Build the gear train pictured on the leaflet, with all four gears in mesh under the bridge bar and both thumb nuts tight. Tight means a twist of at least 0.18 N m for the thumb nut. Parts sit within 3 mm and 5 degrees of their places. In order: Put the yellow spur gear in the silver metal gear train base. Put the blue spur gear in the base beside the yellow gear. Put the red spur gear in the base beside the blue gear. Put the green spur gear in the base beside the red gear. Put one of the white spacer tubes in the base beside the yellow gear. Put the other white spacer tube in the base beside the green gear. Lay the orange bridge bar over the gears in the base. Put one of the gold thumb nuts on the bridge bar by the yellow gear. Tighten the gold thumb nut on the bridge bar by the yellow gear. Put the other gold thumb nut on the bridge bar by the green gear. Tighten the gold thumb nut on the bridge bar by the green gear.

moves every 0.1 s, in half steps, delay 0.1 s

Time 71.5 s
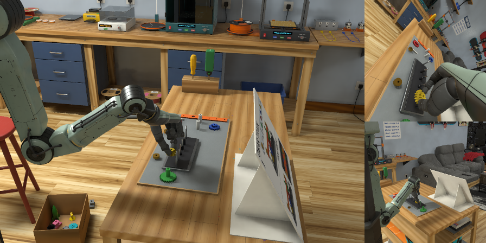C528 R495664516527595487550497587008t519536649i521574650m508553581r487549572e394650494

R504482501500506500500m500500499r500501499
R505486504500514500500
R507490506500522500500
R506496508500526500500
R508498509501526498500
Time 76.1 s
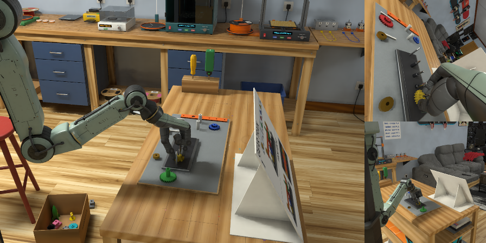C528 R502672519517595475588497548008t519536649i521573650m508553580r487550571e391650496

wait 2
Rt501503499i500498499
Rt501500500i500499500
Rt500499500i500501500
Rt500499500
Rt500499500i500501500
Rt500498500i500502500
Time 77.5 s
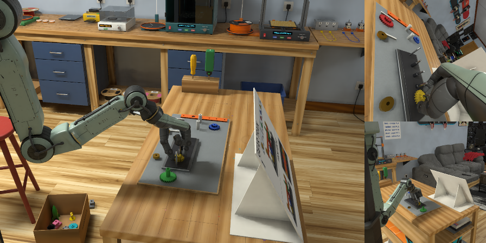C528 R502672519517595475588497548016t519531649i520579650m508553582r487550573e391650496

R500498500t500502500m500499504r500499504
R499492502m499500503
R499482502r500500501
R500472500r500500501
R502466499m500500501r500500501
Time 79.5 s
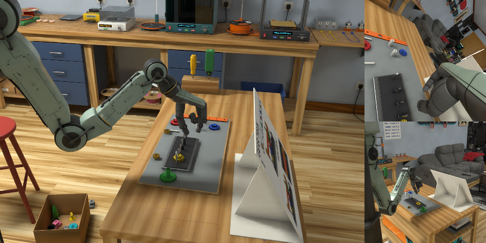C528 R516654533508598481592500539014t520533649i521580650m508552589r487548579e415644504

R533500551508506502500
R532504553508504500500
R530504555508504500500
R527502556506506500500
R530502555507506498500
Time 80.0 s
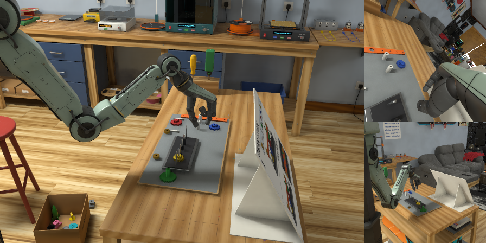C528 R525655548504599487594501534014t520533649i521580650m508552589r487548579e425639511

R530504555508504500500
R526504553508504500500
R524504555508504500500
R524504555508504500500
R523506557508504500500
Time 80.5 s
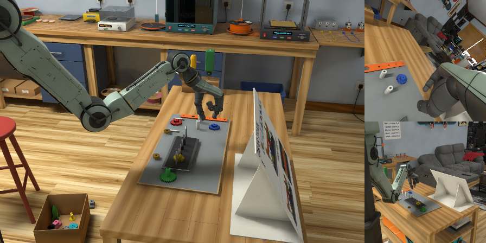C528 R532656563503600493596500530014t520533649i521580650m508552589r487548579e432634518

R523508557507506498500
R522510554506506500500
R517516549508504500500
R515522542508504500500
R513530535
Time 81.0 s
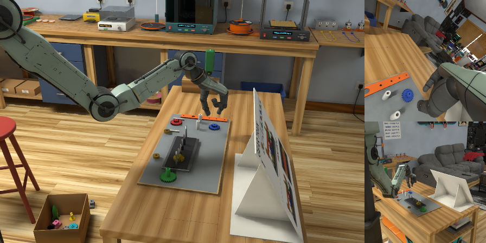C528 R538659577502600499597499525014t520533649i521580650m508552589r487548579e437628525

R511536526502502499500
R506544516
R502544507
R499538502
R502526501
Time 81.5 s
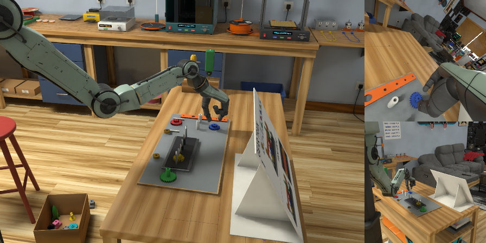C528 R540670584501600501597499523014t520533649i521580650m508552589r487548579e438626528

R502514499
R501504498
hold
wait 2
R498502501t500501500i500498500
R498504501t500505499i500494499m500500498r500500499
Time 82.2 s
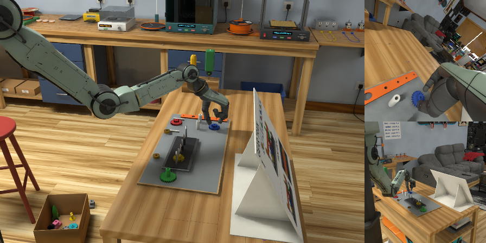C528 R541673584502600501597498524014t520533649i521580650m508552589r487548579e438627527

R498506501t500501500i500498500m500500501r500500501
R498508499m500500501r500500501
R498508499
R500506500
hold
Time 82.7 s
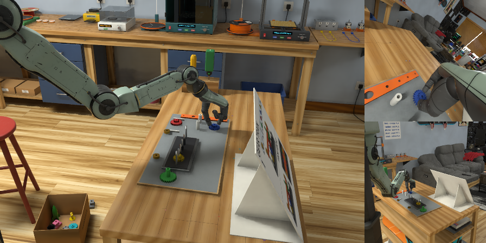C528 R540675584502600501597498524011t519535648i521577650m508552590r487548580e437627527

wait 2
R500502500
R500506500
R500508500
R498506499
R498504499
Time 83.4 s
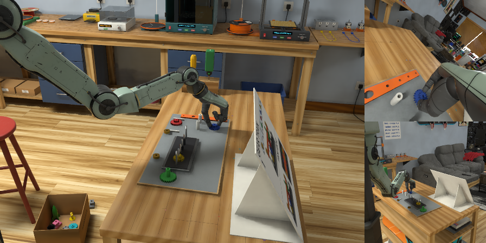C528 R540676584502600501597498524011t519535648i521578650m508552590r487548580e437627527

hold
R500504500i500499499
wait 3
Rt500503500i500497500m500500499r500500499
Rt500505499i500495499m500500496r500500497
Rr500500496
Rt500504499i500496499m500500496r500500496
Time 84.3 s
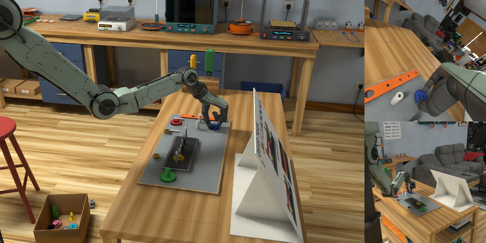C528 R540676584502600501597498524011t519535649i520579650m508552588r487548579e437627527

Rt500503499m500500496r500500497
Rt501506499i501494499m500500496r500501497
Ri501493498m500500496r500500497
R500504500t501507498m500500496r500501497
Rm500500496r500501497
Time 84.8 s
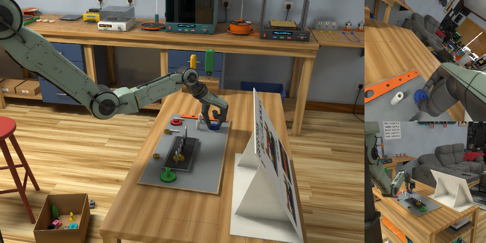C528 R540676584502600501597498524011t519535649i520578650m508553582r487549573e437627527

Rm500500497r500501497
Rm500501497r500501497
hold
hold
Rr500501499
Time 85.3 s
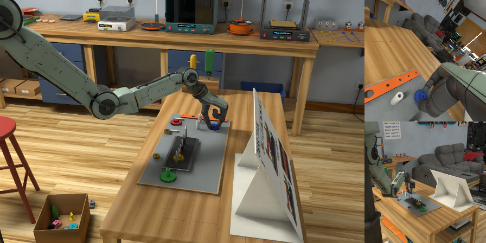C528 R540676584502600501597498524012t519535648i520578650m508553577r487550569e437627527

R500502500
R500500500
hold
R499498502t501506499i501494499
R499496502t500504499i500497499m500500501r500500501
R499496502t500503500m500500503r500499503
R500494500m500499504r500499504
R500494500m500499504
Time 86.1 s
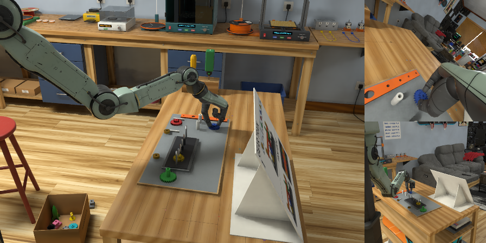C528 R540676584502600501597498524011t519535648i521577650m508553577r487551569e437627527

R501494498
Rm500500502r500499502
hold
hold
R498500491
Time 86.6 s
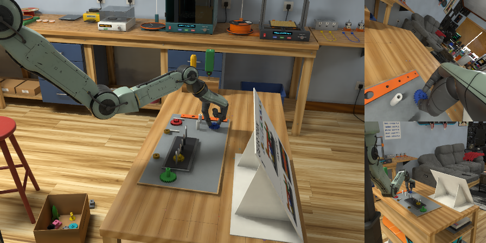C528 R540675584502600501597498524010t519536649i521577649m508552581r487550573e437627527

R495500480
R494498471
R494496465
R492496462
R492498462
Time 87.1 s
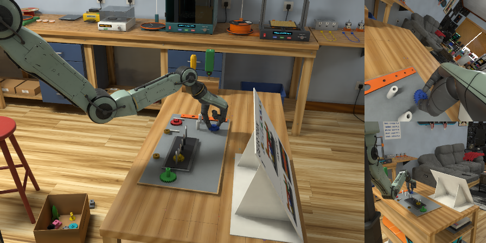C528 R539674578502600501597498523010t519536649i521577649m508552582r487550573e435630524

R495500461
R495502459
R495502461
R495502461500500500500
R496500465
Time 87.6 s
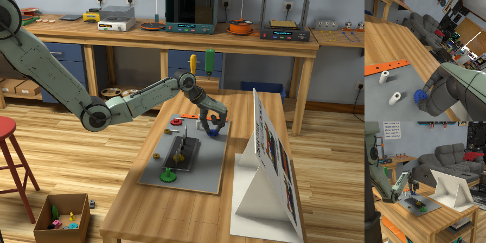C528 R537674567502600501597498524010t519536649i521577649m508552582r487550573e431634518

R494500469
R497498476
R496498484
hold
hold
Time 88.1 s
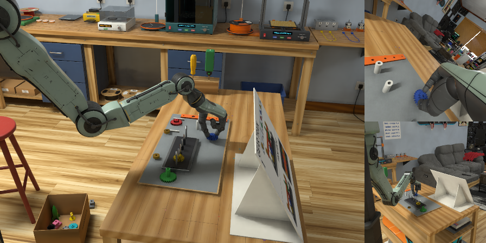C528 R536674560502600502597497524010t519536649i521577649m508552582r487550573e429637514

hold
R498494491
R495486480
R491478468502500501500
R488470463504500501500
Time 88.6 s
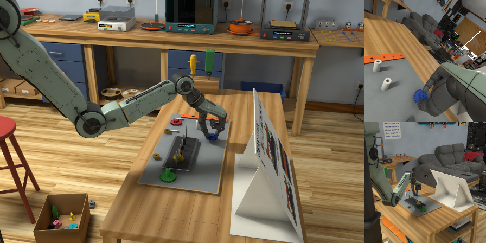C528 R535673558502600501597498524010t519536649i521577649m508552582r487550573e428637513

R488470461
R488472463502500501500t501504499
R487474465t501505499i501496500m500501499r500500499
R485476466502500501500t500504499i500497500
R482482470i500496499
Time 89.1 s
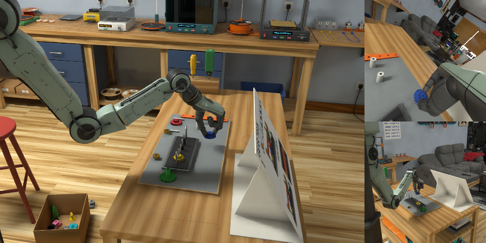C528 R532665547502600504597497523009t520536648i521578650m508553581r487550573e426639508

R478486467500502500500
R473486465500504500500t501502499i501498499
R469486462499504502500i500498500m500500501
R469488462t501504499
R471490464499502502500i500496499
